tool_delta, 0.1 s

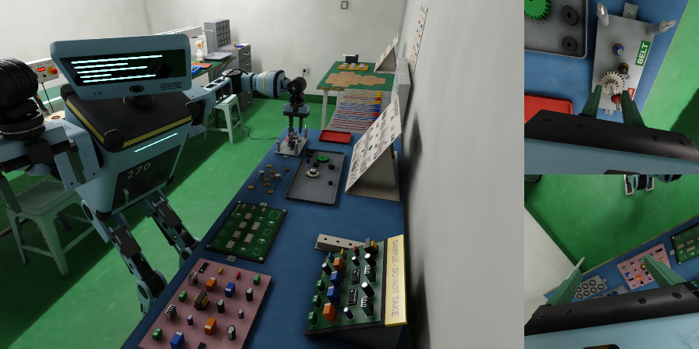R -420 336 525, 0 100 0, 59 0 81, 110. L 146 598 1429, 0 100 0, -92 0 38, 34. Base. Camera 682, -1 51 86, 100 2 0

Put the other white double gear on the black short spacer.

R500500500 L517490475500500508500 B500500500
